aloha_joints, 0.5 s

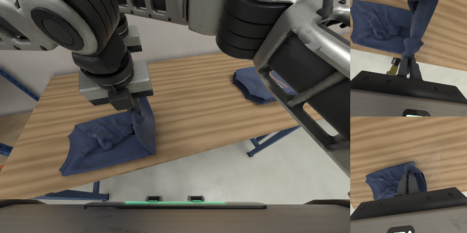R joints 102 -19 -94 47 93 -83 -129, 503 161 1072, 23 6 -97, 26 -97 0, 4. L joints 100 35 -81 135 94 -100 114, 311 107 1079, 23 6 -97, 25 -97 0, 8. Torso joints 452. Base. Head 0 54. Camera 113 0 1315, 58 0 -81, 0 -100 0
[1.752, 0.619, -1.419, 2.362, 1.635, -1.749, 1.993, 0.07, 1.781, -0.331, -1.649, 0.824, 1.627, -1.446, -2.243, 0.03, 0.452, 0.000, 0.000, 0.000, 0.000, 0.949]

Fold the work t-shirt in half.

[1.751, 0.605, -1.420, 2.350, 1.630, -1.747, 1.986, 0.06, 1.782, -0.311, -1.648, 0.845, 1.623, -1.449, -2.226, 0.00, 0.452, 0.000, 0.000, 0.022, 0.001, 0.949]
